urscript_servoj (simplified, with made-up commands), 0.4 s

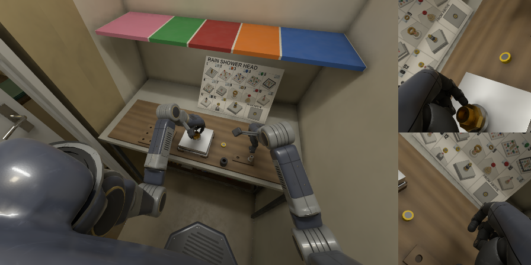R joints 9 32 -43 95 8 -84 23, 521 -29 143, 0 -1 -100, 97 25 0, 32, tips 16 14 108, 16 79 109, 6 44 74, -10 40 66, -21 39 60. L joints 12 19 1 92 24 -82 -40, 517 217 82, 0 0 -100, -87 49 0, 24, tips 14 -19 124, 16 -72 125, 7 -44 74, -10 -41 66, -21 -40 59. Torso joints 656. Camera 102 29 689, 56 24 -80, 39 -92 0
right: servoj([0.1594, 0.5644, -0.7541, 1.6642, 0.1470, -1.4681, 0.4053])
right: rq_move(169)
right: set_thumb([0.016, 0.014, 0.108])
right: set_index([0.016, 0.079, 0.109])
right: set_middle([0.006, 0.044, 0.074])
right: set_ring([-0.010, 0.040, 0.066])
right: set_little([-0.021, 0.039, 0.060])
left: servoj([0.2078, 0.3255, 0.0127, 1.6053, 0.4170, -1.4315, -0.6897])
left: rq_move(190)
left: set_thumb([0.014, -0.019, 0.124])
left: set_index([0.016, -0.072, 0.125])
left: set_middle([0.007, -0.044, 0.074])
left: set_ring([-0.010, -0.041, 0.066])
left: set_little([-0.021, -0.040, 0.059])
set_torso([0.656])

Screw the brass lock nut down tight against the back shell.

right: rq_move(170)
right: set_thumb([0.015, 0.014, 0.108])
right: set_index([0.016, 0.080, 0.109])
right: set_middle([0.006, 0.043, 0.074])
right: set_ring([-0.010, 0.040, 0.065])
left: rq_move(243)
left: set_thumb([0.012, -0.030, 0.123])
left: set_index([0.018, -0.060, 0.123])
left: set_ring([-0.010, -0.041, 0.065])
